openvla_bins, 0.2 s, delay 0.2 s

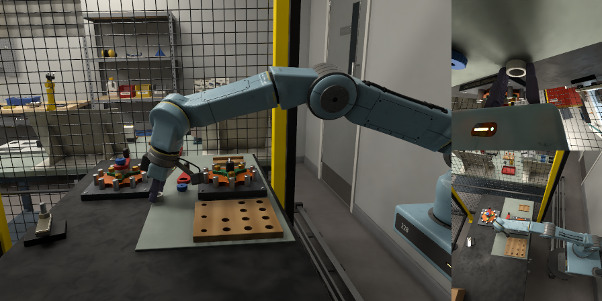R -166 105 756, -28 91 30, -15 27 -95, 30. Base. Camera 318, -3 -96 -27

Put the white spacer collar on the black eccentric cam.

131 121 127 128 129 128 1 128 128 128
